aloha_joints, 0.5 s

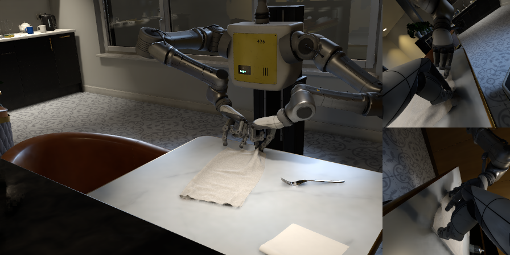R joints 93 30 -99 122 -160 42 -143, 470 111 30, 60 15 -79, -19 98 4, 29, tips 13 19 134, 16 83 135, 7 47 80, -11 43 71. L joints 12 63 -21 135 87 -55 -26, 453 206 32, 5 -25 -97, -25 93 -25, 0, tips 17 -39 135, 19 -54 135, 7 -48 68, -11 -46 60. Torso joints 601. Camera 1631 878 588, -72 -61 -33, -62 78 -6
[0.206, 1.107, -0.366, 2.355, 1.526, -0.955, -0.456, 0.00, 0.017, -0.039, 0.135, 0.019, -0.054, 0.135, 0.007, -0.048, 0.068, -0.011, -0.046, 0.060, 1.630, 0.525, -1.735, 2.123, -2.789, 0.732, -2.490, 0.28, 0.013, 0.019, 0.134, 0.016, 0.083, 0.135, 0.007, 0.047, 0.080, -0.011, 0.043, 0.071, 0.601]

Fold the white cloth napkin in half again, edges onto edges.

[0.166, 1.062, -0.304, 2.215, 1.810, -0.952, -0.610, 0.00, 0.020, -0.067, 0.123, 0.024, -0.028, 0.123, 0.007, -0.049, 0.068, -0.011, -0.046, 0.060, 1.618, 0.498, -1.741, 2.103, -2.793, 0.751, -2.491, 0.28, 0.013, 0.019, 0.134, 0.016, 0.082, 0.135, 0.007, 0.047, 0.080, -0.011, 0.043, 0.071, 0.601]
